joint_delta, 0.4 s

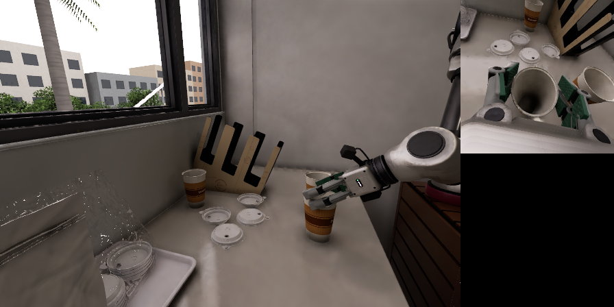R joints -60 32 115 -77 57 141, 743 317 128, 77 -30 -56, -36 -93 0, 75. Camera 764 889 375, 36 -90 -24, -93 -36 -4

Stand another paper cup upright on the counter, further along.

R500501500500500500536
